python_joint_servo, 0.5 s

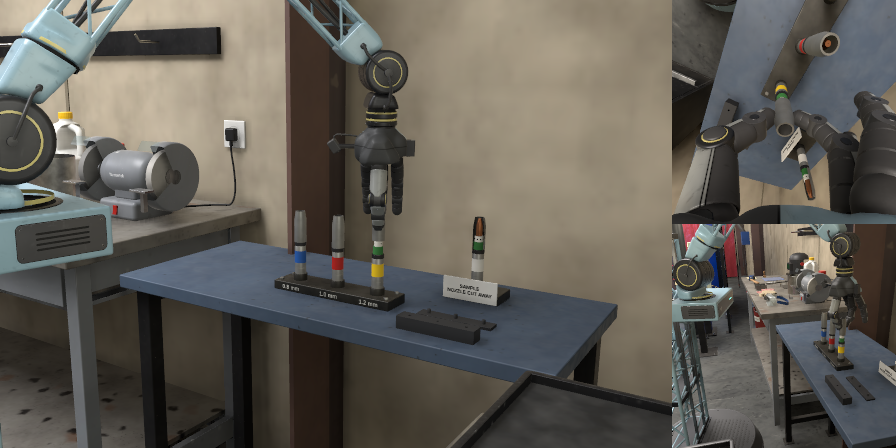R joints 10 32 -16 104 16 45 -73, 673 -236 179, 3 3 -100, 78 62 4, 17, tips 0 -22 175, 30 95 176, 0 19 178, -30 95 176. Torso joints 561. Camera -339 -1160 449, 68 70 -20, 72 -69 0
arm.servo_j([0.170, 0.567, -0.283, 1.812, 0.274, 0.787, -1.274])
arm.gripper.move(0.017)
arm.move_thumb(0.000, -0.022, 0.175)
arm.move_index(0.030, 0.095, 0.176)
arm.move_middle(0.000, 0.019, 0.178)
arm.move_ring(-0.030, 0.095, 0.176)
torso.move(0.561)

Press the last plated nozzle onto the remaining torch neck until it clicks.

arm.servo_j([0.179, 0.591, -0.270, 1.820, 0.284, 0.752, -1.284])
arm.gripper.move(0.002)
arm.move_thumb(0.000, 0.002, 0.164)
arm.move_index(0.030, 0.096, 0.176)
arm.move_middle(0.000, -0.018, 0.158)
